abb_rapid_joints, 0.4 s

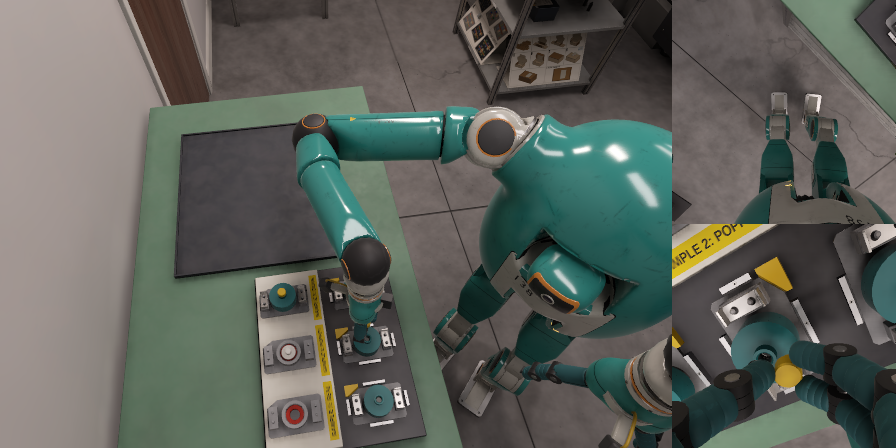R joints 63 72 -42 122 -90 95 38, 387 -240 100, 0 7 -100, -91 -41 -3, 9, tips 0 -14 145, 12 11 146, -12 14 146. L joints 108 52 -52 109 -67 110 -2, 363 85 307, 0 0 -100, 0 -100 0, 126, tips 0 75 145, 12 -74 147, -12 -74 147. Torso joints 471. Base. Camera 646 -100 916, -41 -34 -85, -64 76 1
T_ROB_R: MoveAbsJ [62.7,72.3,-42.2,122.5,-90.2,94.8,37.8], vmax, fine, tool0;
T_ROB_R: g_MoveTo 9.2;
T_ROB_R: Set_thumb [0.0,-13.8,144.8];
T_ROB_R: Set_index [11.5,11.2,145.8];
T_ROB_R: Set_middle [-11.5,13.8,146.1];
T_ROB_L: MoveAbsJ [108.2,51.6,-52.5,108.8,-66.5,109.6,-2.3], vmax, fine, tool0;
T_ROB_L: g_MoveTo 126.1;
T_ROB_L: Set_thumb [0.0,75.1,145.4];
T_ROB_L: Set_index [11.5,-74.0,146.6];
T_ROB_L: Set_middle [-11.5,-74.0,146.6];
Set_torso [470.5];
Set_base [0.0,0.0,0.0];

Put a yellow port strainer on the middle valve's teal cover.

T_ROB_R: MoveAbsJ [64.1,68.9,-43.7,120.7,-92.0,95.1,38.4], vmax, fine, tool0;
T_ROB_R: g_MoveTo 6.0;
T_ROB_R: Set_thumb [0.0,-12.3,144.3];
T_ROB_R: Set_index [11.5,11.3,145.5];
T_ROB_R: Set_middle [-11.5,11.8,145.8];
T_ROB_L: MoveAbsJ [108.1,51.6,-52.5,108.8,-66.5,109.5,-2.4], vmax, fine, tool0;
